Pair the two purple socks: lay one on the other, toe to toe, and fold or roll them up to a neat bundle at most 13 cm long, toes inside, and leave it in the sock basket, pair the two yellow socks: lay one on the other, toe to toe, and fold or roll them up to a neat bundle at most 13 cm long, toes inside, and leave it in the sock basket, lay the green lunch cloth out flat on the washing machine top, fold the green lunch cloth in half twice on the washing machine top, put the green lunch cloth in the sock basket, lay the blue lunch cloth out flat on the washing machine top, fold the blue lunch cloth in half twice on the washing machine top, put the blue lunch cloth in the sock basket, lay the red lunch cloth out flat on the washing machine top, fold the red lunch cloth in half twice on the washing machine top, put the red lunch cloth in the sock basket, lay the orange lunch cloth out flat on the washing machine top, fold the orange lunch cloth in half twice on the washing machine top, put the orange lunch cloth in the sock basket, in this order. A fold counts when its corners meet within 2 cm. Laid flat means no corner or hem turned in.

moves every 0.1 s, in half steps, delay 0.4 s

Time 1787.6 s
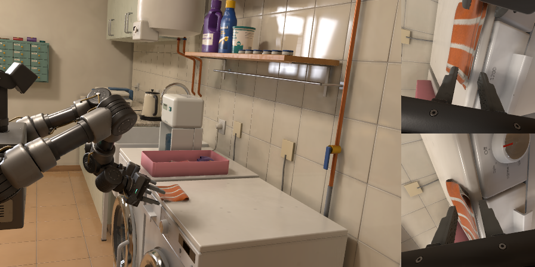C511 R475629601582539541463592487035e439547554 L464628624591540512462591487033e403551655

R500494498 L500498504498504500500
R500494500500500498500
R500494500500500498500 L498500504
R500494500 L498498500500502500500
R500492498502500498500
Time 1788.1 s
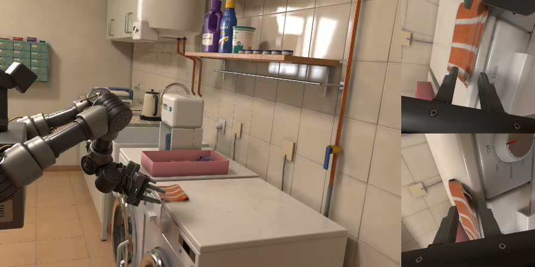C511 R475628601585536539466593488032e434546560 L464627625591539509462591486033e401552661

R500492500
R502494500
R502494500 L500500500
R502494500500500500497
hold
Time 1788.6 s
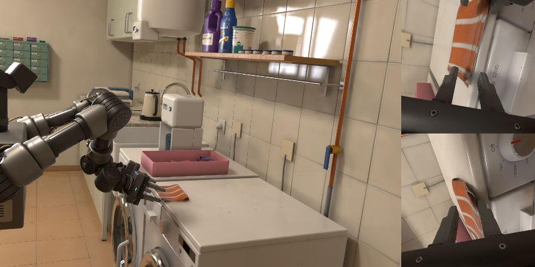C511 R475626601585534540467594489032e433546560 L464627625592539507462591487033e399553665

R500496502
hold
R500498500
hold
hold
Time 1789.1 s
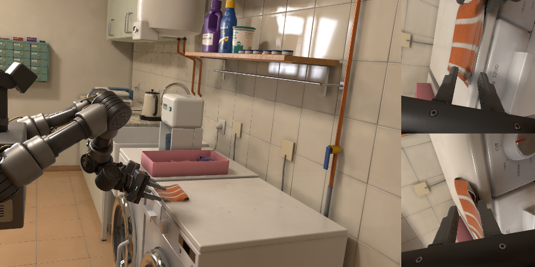C511 R476625601585534540468594489032e433545559 L464627625592539507462591487033e399553666

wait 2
R502500500
R504500502 L498500502
R506500502500498500500 L498498504
R506498504 L498498506
R508498504500498500500 L498498508498502500500
R508498504502498500500 L496498508
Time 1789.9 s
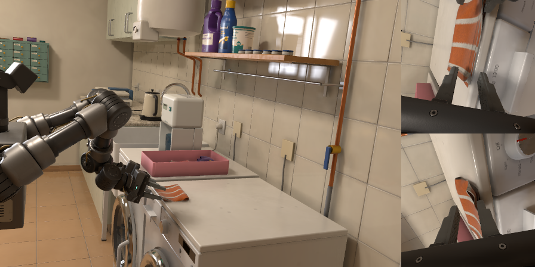C511 R476625601585534540468594489029e433545559 L464627625592539507462591487033e399553666

R506500504502496500500 L496498512
R504500504 L496496510
R502500504500496502500 L496496510
R500498506500496502500 L496496510500502500500
R498498510502496500500 L496496512
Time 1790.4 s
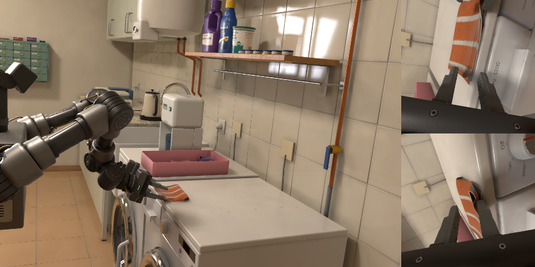C511 R478625602585534541468594489029e436545556 L463627627592539506462591486033e397554671

R498500512502496500500 L496498512
R496500516502494500500 L494498512498502498500
R496500516502494500500 L496496510
R494500518502494500500 L496496510500502500500e484502522
R492500520502494502500 L496498508e486498516
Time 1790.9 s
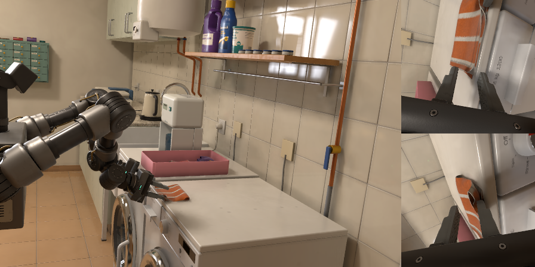C511 R478625604583534544468594489029e438545553 L463626630592539505462591487033e393555676

R494498518 L496498508
R494498516502496500500e512506490 L498498506
R494500516502494500500 L498498504
R496500514
R496500514502496500500
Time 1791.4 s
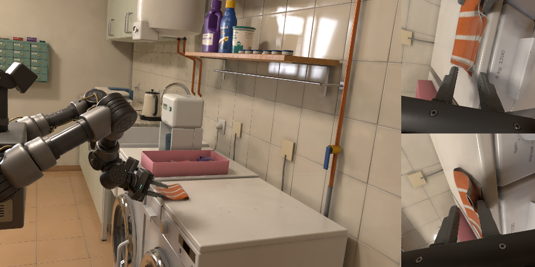C511 R477625609580534549468594489029e439545552 L461626633592539504462591487033e390556682

R494500516502494500497e514510488
R494498516e516510486
R494498514502496502500e512506488 L500500500
R494498512502496502500e506502492
R494498512502496500500e504500494
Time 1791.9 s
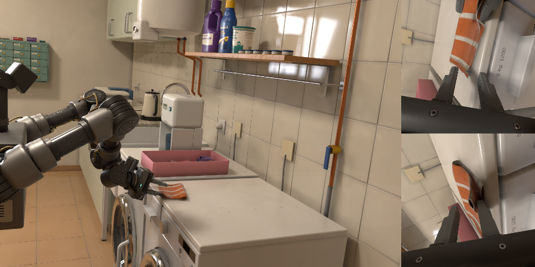C511 R476625613579533552468594489029e442547550 L461625633592539504462591487033e389556682

R496500510500496500500e502500496
R498500506
R500500502
hold
hold
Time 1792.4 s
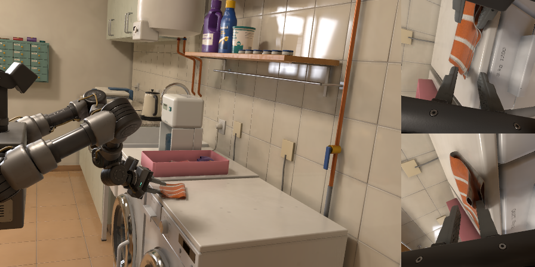C511 R474624616577533555468594489026e443548548 L461625634592539504462591487033e389556683

R500500498
R500498496500502500500
R502498494500504500500
R500498494502506500500
R502498492500508500500
R502498490500508500500
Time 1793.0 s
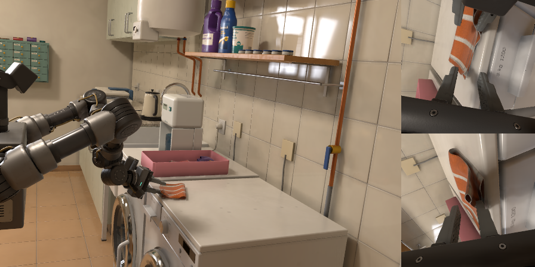C511 R474624616576533556467594488026e443548548 L461625634592539504462591487033e389556683

R504498490500508500500
R502500492500508500500
R504500494500508498500
R504498496500506498500
R506500496500506500500
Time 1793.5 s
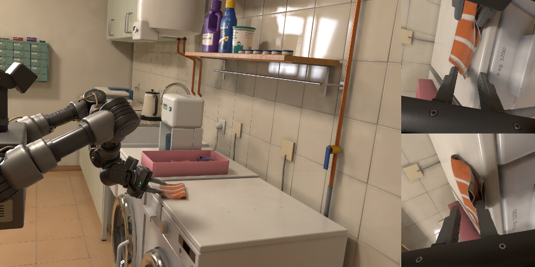C511 R475624614579533551467594491026e441548551 L461625634592539504462591487033e389556683

R506500496500508500500
R506500498500508500500
R508500498500506500500
R508500498500504500500
R506500498500504500500
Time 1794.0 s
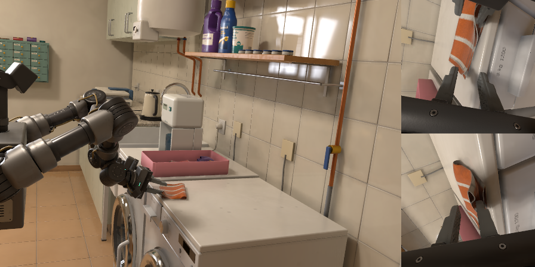C511 R476624613582533546467594493026e439549555 L461625633592539504462591487033e389556683

R504500500500504500500
hold
R502500500
hold
hold
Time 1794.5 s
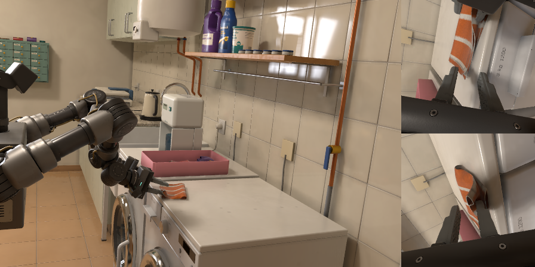C511 R478624613584533543466594494026e438550556 L461625633592539504462591487033e389556683

hold
hold
R502500500500500500497
R504498500
R506498500
R506498500
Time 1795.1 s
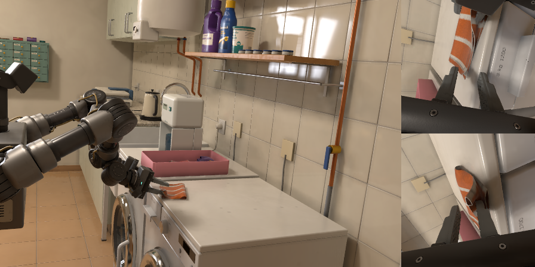C511 R478624613584533542466594494026e439550556 L461625634592539504462591487033e389556683

R508498500
R508498500
R506498500
R504500500
hold
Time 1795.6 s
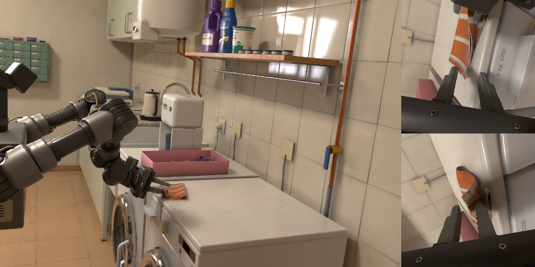C511 R479624613584533542466594494023e440550555 L461625634592539504462591487033e389556683

hold
hold
R500500500500500500496
hold
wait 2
R500500500500500500497
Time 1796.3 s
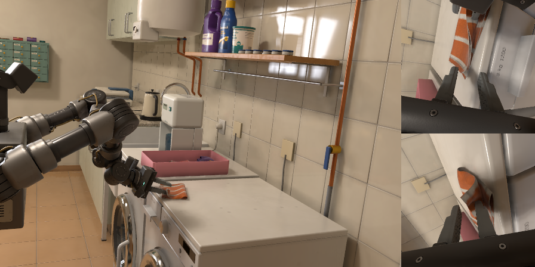C511 R480624613584533542466594494023e440550554 L461625634592539504462591487033e389556683

R498502498
R498502498500500500497
R498504500
R498504500500500500496
R498504500
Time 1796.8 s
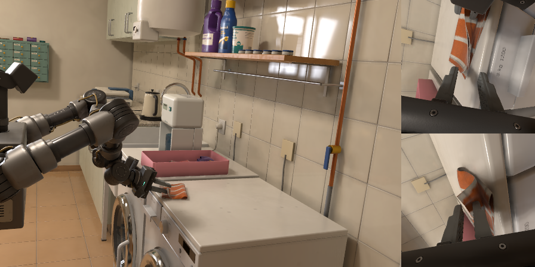C511 R480624613584533542466594494016e440550554 L461625634592539504462591487033e389556683

R498502498500500500497
R498504498
R498502500500500500506
R500502500
hold
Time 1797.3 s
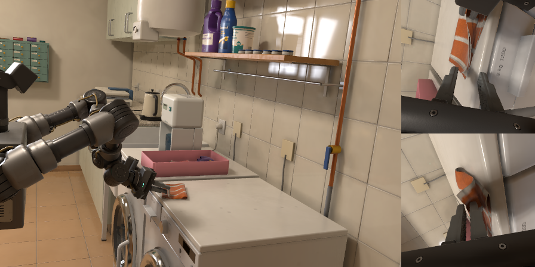C511 R480625613584533542466594494003e440551555 L461625634592539504462591487033e389556683

R500500500500500500503
hold
R498500500
hold
hold
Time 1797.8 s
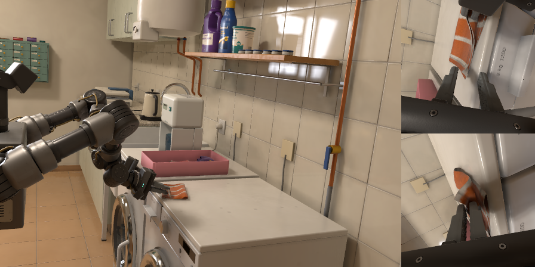C511 R480625613584533542466594494007e440551555 L461625634592539504462591487033e389556683

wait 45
R500500500500500500495
hold
hold
hold
hold
hold
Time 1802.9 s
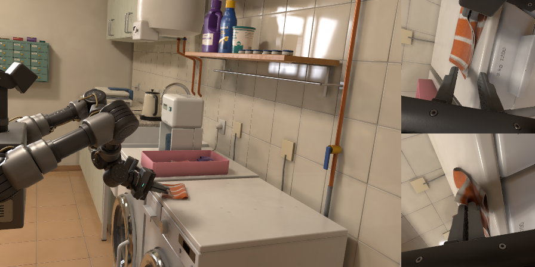C511 R480625613584533542466594494003e440551555 L461625634592539504462591487033e389556683

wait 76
R498500498500502500500
hold
R496498500500502500500
R494496500500502500500
R494494500500502502500
R492494500500504502500e482486512
R494494498e476482516
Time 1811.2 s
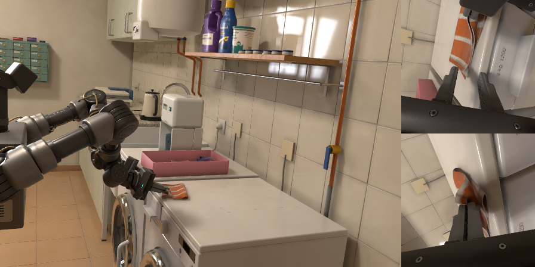C511 R479625612585533542466594495002e440551556 L461625634592539504462591487033e389556683

R492496500500504500500e476482518
R494496500e478484514
R494496500500504502500e484488510
R496494498e490490504
R496494498500504502500
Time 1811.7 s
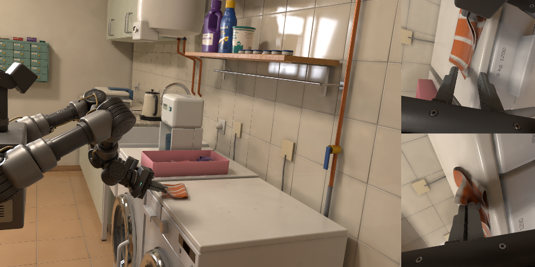C511 R478624612585533540465594495002e435548559 L461625634592539504462591487033e389556682

R496496500 L500500500
R496496502
R496496502500502500500
R496496500500504502500
R498494500500504502500
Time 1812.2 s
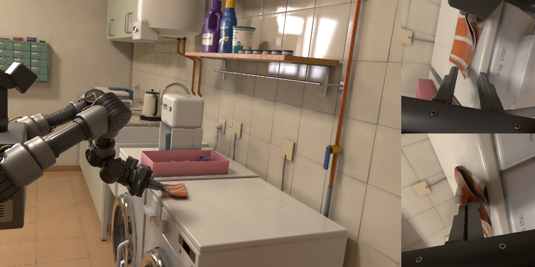C511 R477623612586535538464593496002e433546561 L461625634592539504462591487033e389556683

R498494500500504502500
R498494500
R498496500500502500500
R498496500500502500500
hold
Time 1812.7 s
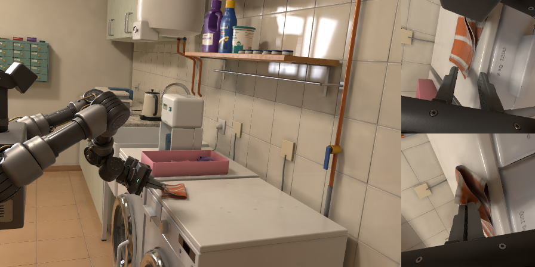C511 R476622613587536535463593497002e432545561 L461625634592539504462591487033e389556683

R498498500500502500500
hold
hold
hold
hold
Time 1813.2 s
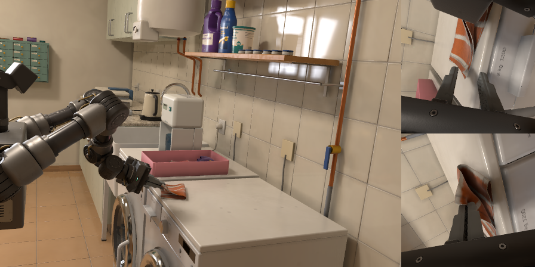C511 R475621613587536533463593498002e430545562 L461625634592539504462591487033e389556683

R500498500500500502500
R502498502502498502500
R502496502504498504500
R502496502506498504500
R502492502506498504500
R502492502506498506500
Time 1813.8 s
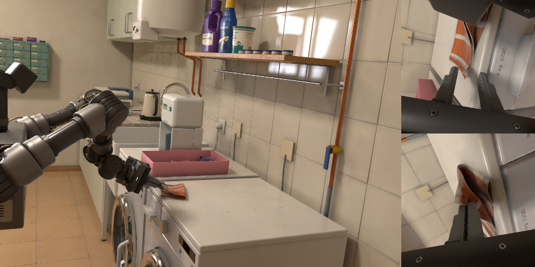C511 R475621613587536533462593498002e430545562 L461625634592539504462591487033e389556683

R502492502508498506500
R502494502508498506500
R502494502508498506500
R502492502508498508500
R504490502508498508500
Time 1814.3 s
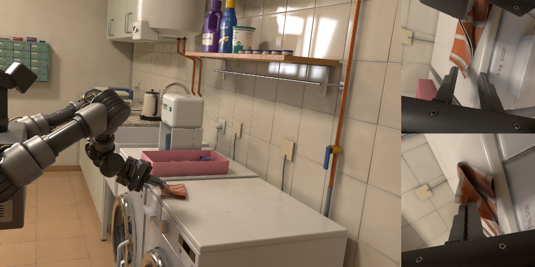C511 R476619613585538536459591502002e433543557 L461625634592539504462591487033e389556683

R504492502508498506500
R502492502508498506500
R502494504508498506500
R502492502508498506500
R502494502506498504500
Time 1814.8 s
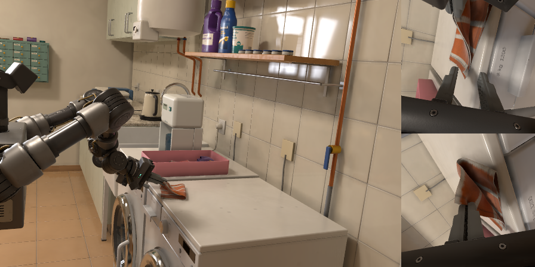C511 R477617614582540540453588508002e437542551 L461625634592539504462591487033e389556683

R502496500504498504500
R502498502
R500498500502500502500
hold
hold
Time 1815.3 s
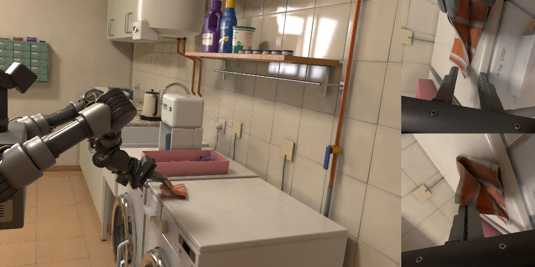C511 R477616615580541544449585512002e440541546 L461625634592539504462591487033e389556683

hold
R500500500
R500502500
R498504500498502498500
R496504500498502496500
R494506500496502496500
R494508498496502496500
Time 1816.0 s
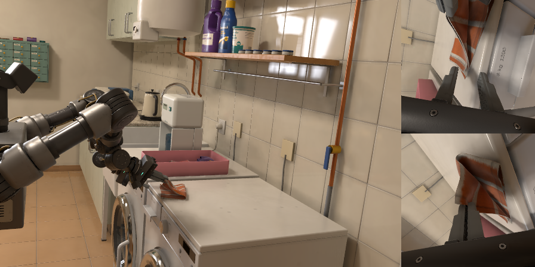C511 R477616615579541545448585513002e440541546 L461625634592539504462591487033e389556683

R496508498496504494500
R496508498496504494500
R494508500496502494500e480502530
R494510500494502494500
R494510498494502494500
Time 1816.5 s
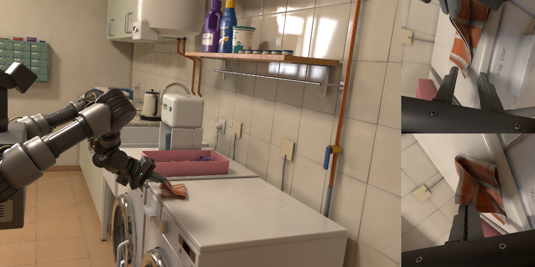C511 R476617614581540542451587512002e438542551 L461625634592539504462591487033e389556683

R494510498496504494500
R496510498496502494500
R496508498496502494500
R498508498494502494500
R496508498494502496500
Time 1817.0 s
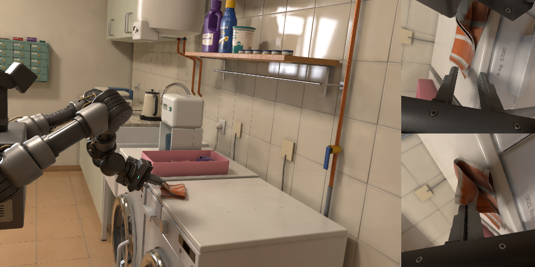C511 R475620614584538539456589509002e433544558 L461625634592539504462591487033e389556683

R498508498496502496500
R498510500496502494500
R498510500496502494500
R498510498494502494500
R496510498494500494500e482508522
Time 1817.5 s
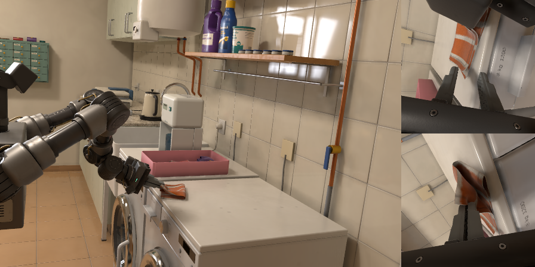C511 R474622614586535536460592505002e431546563 L461625634592539504462591487033e389556683

R498508498494500494500e476506524
R498506500
R500502500498502498500
R500502498
hold
